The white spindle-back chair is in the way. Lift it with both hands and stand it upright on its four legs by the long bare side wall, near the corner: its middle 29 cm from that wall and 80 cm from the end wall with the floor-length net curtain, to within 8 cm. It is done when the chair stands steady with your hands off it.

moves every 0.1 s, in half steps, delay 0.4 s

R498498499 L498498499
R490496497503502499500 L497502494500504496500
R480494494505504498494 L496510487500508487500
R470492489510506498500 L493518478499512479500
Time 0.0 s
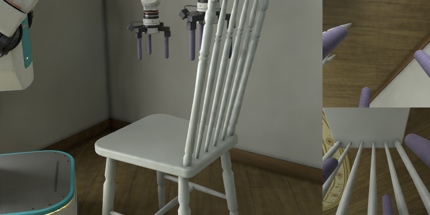C519 R536572572500600500481500598116e442478558 L489599696500600500481500598116e413474680

R462490482513510497490 L492526471499516472500
R460490477515512497500 L492528467500518470500
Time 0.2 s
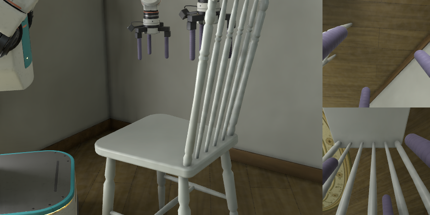C519 R535572572500600500482500598116e442478558 L489599696500600500482500598116e413474680

R458490476515510497496 L492526464500518470500
R460494473514510498500 L492526464499518468500
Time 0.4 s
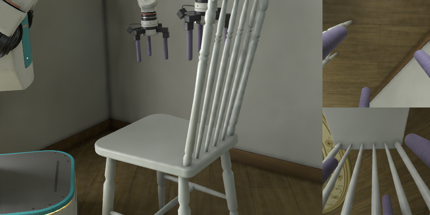C519 R533571572501600503483497599116e440476557 L489601694507600500485501599116e412473680

R461494471514510498495 L489528465499518468500
R462494469515510497500 L489528465500516469500
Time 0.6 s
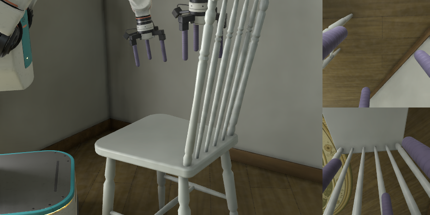C519 R529570569502600508488492599106e436473554 L488604691517598499492503600116e409471682

R465494468516510495496 L490526463500516469500
R466496465516510495500 L491526461500518469500
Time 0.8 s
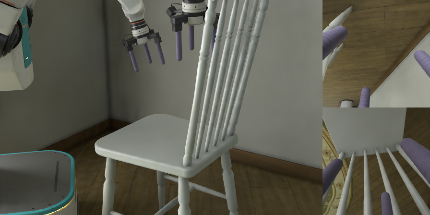C519 R524570567504599514491486599102e432469549 L487607687528596497500503600116e407470684

R469496464515510497496 L490526463501518467500
R470496462515508497500 L490526463501516467500
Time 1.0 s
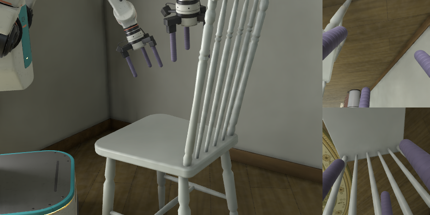C519 R520569563506598519495481598097e428467544 L486611683539592494507503600116e405471687

R472498458516508495497 L488526462502516470500
R476498459516510495500 L488524462502516470500
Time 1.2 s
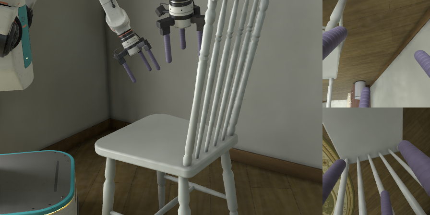C519 R516569560509596525498475597093e423464538 L485614679549587492514501599116e406472690

R478498459516510495500 L490522463501516467500
R480500460516508495500e479500476 L490524463502514470500e556566522
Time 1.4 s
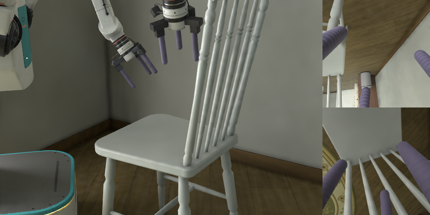C519 R513569556511594531502469595089e419463531 L484617674559580489521498598116e408474692

R483500460514508494500e490490520 L487524464501514471500e550574535
R488500458515508492500e499490529 L488522467502514470500e547584540
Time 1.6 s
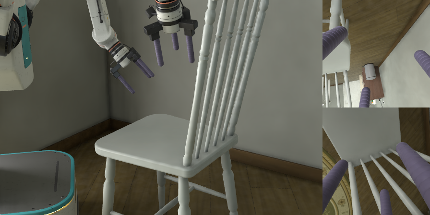C519 R510569551515592536504463593086e415463524 L483620670567573486527494596116e413478694

R492498455516508490500e501498512 L487524464503514468500e551592528
R493502449518508491500e505504491 L486526461503514468500
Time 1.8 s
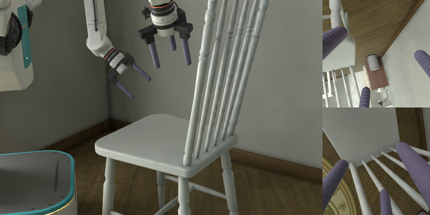C519 R508569546518589542507456590086e411463517 L482623666574565482532490594116e419484695

R495502448518508491500e507510474 L485524459503514468500
R500504448518508491500e510514467 L484526458504514466500
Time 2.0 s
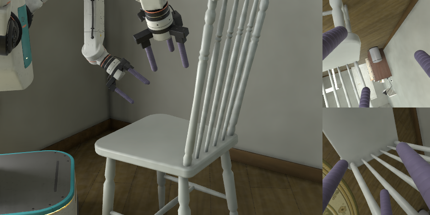C519 R506569541522586546508451587086e409462519 L480625662579557478536486592116e424492699

R506504449518508491500e518518469 L483526460504514466500
R514504451519508490500e526520471 L481526459504514466500
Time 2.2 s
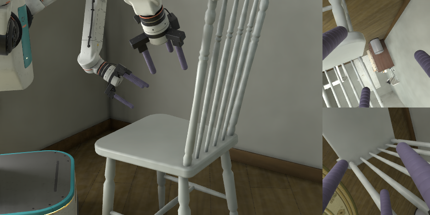C519 R506569536526582551509445583086e409462520 L479628658584547475539480590116e430502702

R520504452520508488500e533524472 L481528459504514466500
R526504455520508488500e535526471 L482526461503512468500
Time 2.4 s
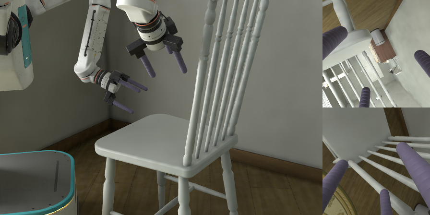C519 R506570530531577556510439579086e409462517 L478631653588537471541473587116e435513702

R528502463517506489500e536528474 L483522464504510471500
R526500471514506491500e533526476 L484520469504508475500
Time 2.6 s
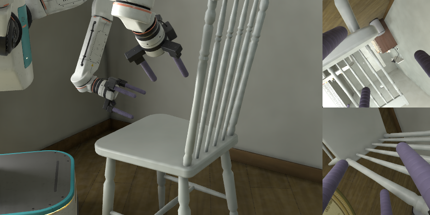C519 R507570524535571561510433574086e410464514 L476634648590527466541466585116e440525703

R524500481511506492500e524520481 L487516477503508481500
R515498488508504493500e518516487 L489508486502506488500
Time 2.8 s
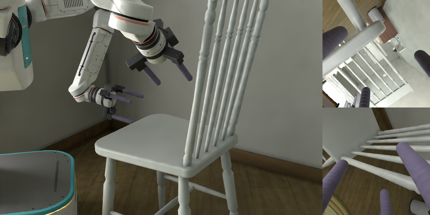C519 R510571519540565565509427568086e414466511 L474638643591516462541460582116e442538703

R507498495e510510494
hold
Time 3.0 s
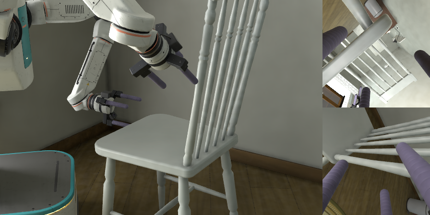C519 R513571515544559568507423563086e417469508 L472640639591507459539454580116e442548704

hold
hold
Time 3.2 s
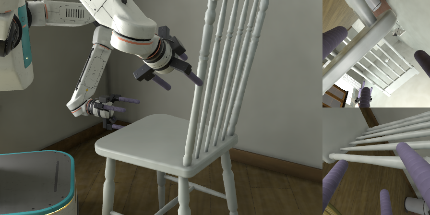C519 R515572513547555569506420560086e420472505 L471642637590501457538450578116e441555705

hold
hold
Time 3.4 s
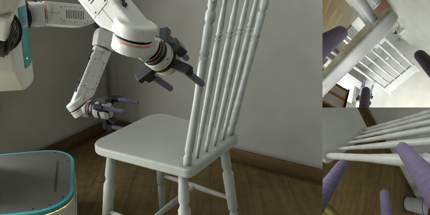C519 R516572512548554569506419559086e421473505 L470642637590500457538450578116e441557705

R496494503
R495494504 L497498501
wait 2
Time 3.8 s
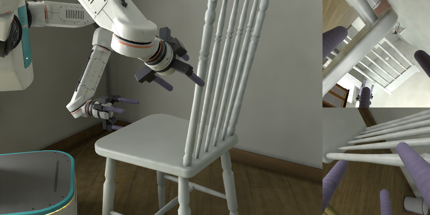C519 R516572512548554569506419559086e421473505 L470642637590501456538450578116e441557705

R511504506501496498500 L515502492
R523510512504494497500 L534504482498498499500
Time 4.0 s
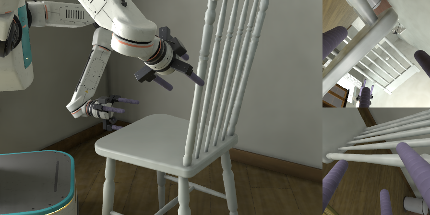C519 R516571513548554569506419559086e420472505 L470642637590501456538450578116e441557705

R527518523505492496500 L548504473
R524520537505490494500 L553502467500498500500
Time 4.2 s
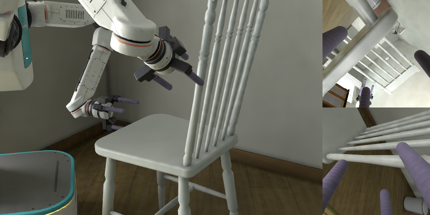C519 R516571513548554569506419559086e420472505 L470642637590501456538450578116e441557705

R523520543505492494500 L556498466
R521520542505496496500e532522499 L555498468500498500500
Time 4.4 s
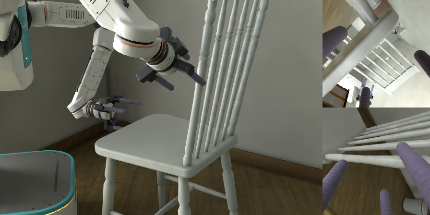C519 R518572514547553571504419559086e421473504 L473643636590500457538450578116e441557704

R518518534 L548500473
R518514527 L539504477
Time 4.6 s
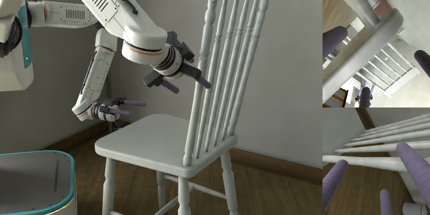C519 R521575517545551573501418557086e424476502 L479643632590500457537450579116e443557700

R513510518 L526506484
R508506511 L514506489
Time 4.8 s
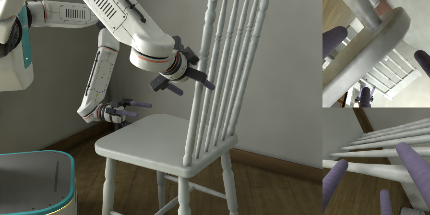C519 R524577521544549576497417555086e427479500 L485643628591499458536450579116e445556696

R503502504 L506502497
hold
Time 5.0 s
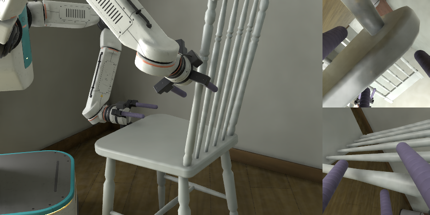C519 R526580525544548576497416555086e430481501 L490644625591499458536450579116e447555692

R499496502
R499496502500498500460 L499498502500500500460
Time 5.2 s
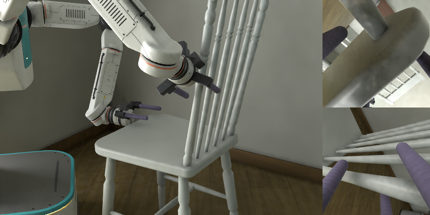C519 R527581527544548576497416555086e432482502 L493645623591499458536450579116e447556690

R499496502500498500460 L499498502500500500460
R497498501500500500460 L499498502500500500460
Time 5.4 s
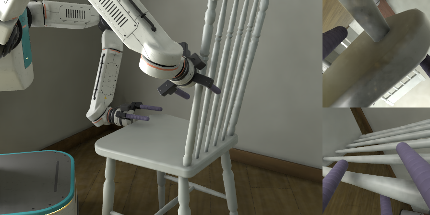C519 R528581527544548576497416555086e433482502 L494645623591500458536450579116e447556689

R497498501500500500460 L498498499500500500460
R497496501500500500460 L498498499500500500460
R497496501500500500460 L497498501500500500460
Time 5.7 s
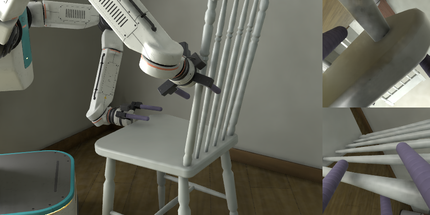C519 R528581527543548576497416555086e433482502 L494645623591500458536450579116e447556689

R499498502498500499460 L499498502500500500460
R498500499500502500490 L501494503500500500490
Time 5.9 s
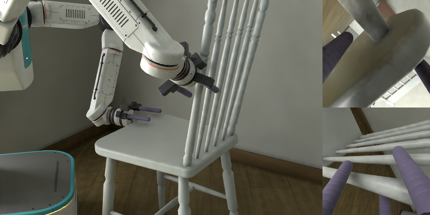C519 R528581527543548576497416555059e433482501 L494645623591500458536450579083e447556689

R498498499500500500490 L501494503498500499490
R499492497501500498490 L501486503500500496490
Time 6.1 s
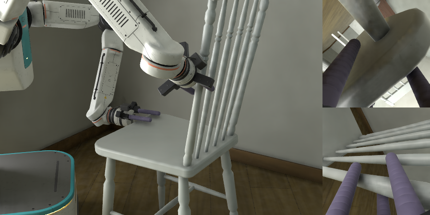C519 R528581527543548576497416554045e433482501 L494645623591500458536450579060e447556689

R499482497 L502476501500498491500
R499466497499500497500 L502458501501498489500
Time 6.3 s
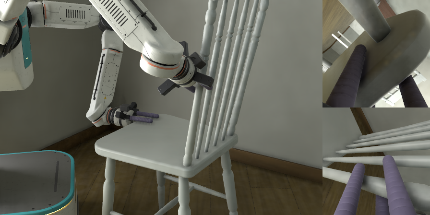C519 R528581527543548576496417555034e432482502 L493645623591500458536450579048e447556689

R496446498e486480513 L501440503500498487500
R495428502e482474518 L504428502
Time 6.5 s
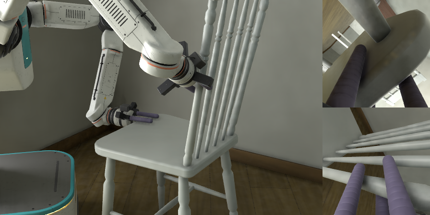C519 R527581527543548576496417555034e432482502 L493645623591500458536450579048e447556689

R494422499e482478513 L505422503
R497438496 L505434503
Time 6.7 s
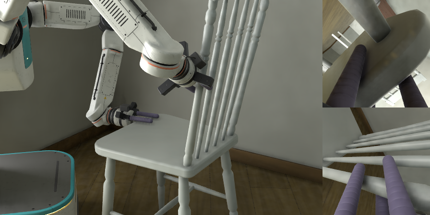C519 R528581527543548576496416555034e432482501 L493645623591500458536450579048e447556689

R497454496 L504452502
R496472498 L504472502
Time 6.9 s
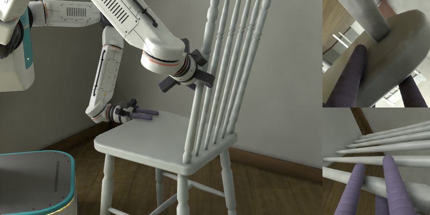C519 R528578527543548576498416554034e430480503 L493641623591501458537450578048e448551690

hold
L501484503
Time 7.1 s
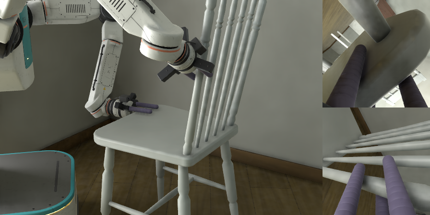C519 R527570527543548576497416554034e427477504 L493634623591500458536450578048e447546691

hold
R497486501 L500484504
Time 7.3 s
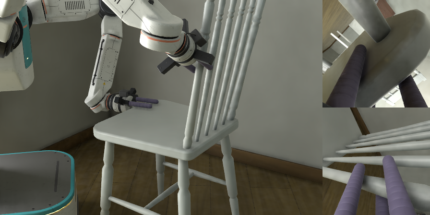C519 R528567527543548577496416554034e426475505 L493630623591500458536449578048e447542692

R501486516 L504484518
R504486536 L508486538
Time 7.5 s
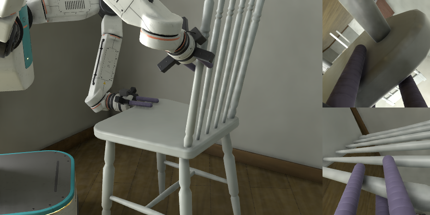C519 R528566527543547577496416554034e425475505 L494630623591499459535449578048e447542692

R510486559e518496530 L510484559
R513484574499498497500e524496537 L512482576499496488500
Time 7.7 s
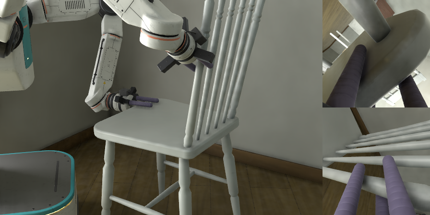C519 R528566527543548577496416554034e425475505 L494630623591500458536449578048e447542692

R516484587 L513484588
R516482596497496496500 L515484593498496486500
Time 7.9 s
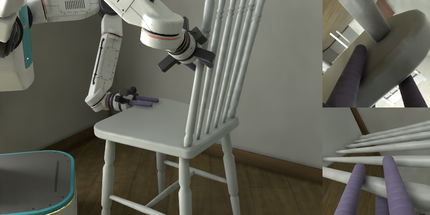C519 R528566528543548577496416554034e425475506 L494630624591500459536449578048e447541693

R518482600e525500547 L515484598498494486500
R517482599e527500552 L517482599
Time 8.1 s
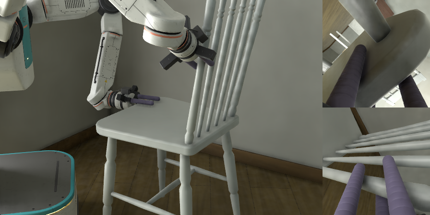C519 R530566535543548576496416555034e427474509 L495630631591500459536450579048e445539695

R516484596498498499500e527502552 L515482598499494488500
R516482596e525504551 L514482595
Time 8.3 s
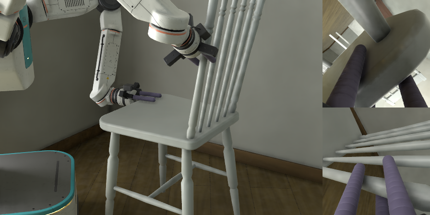C519 R532566545542548577496416554034e429473513 L497629641591501459536450579048e443536700

R516482596497498496500e525508551 L515482598500494487500
R516482596498496495500e525510551 L515482598
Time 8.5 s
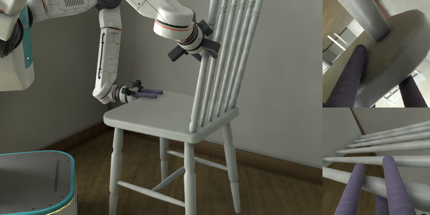C519 R535565556542548577495416555034e431473518 L498629651592500460535450579048e441535704

R517484594e529512553 L516482596500494487500
R517484594e527512557 L514484595499494488500
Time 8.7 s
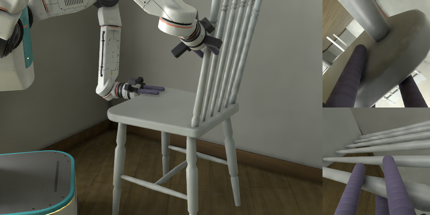C519 R537565567541548577495416555034e433472524 L500629662592500460535450579048e439532707

R516484596498498499500e526514559 L514484595499494488500
R516482596497498496500e526518559 L515482598500494487500
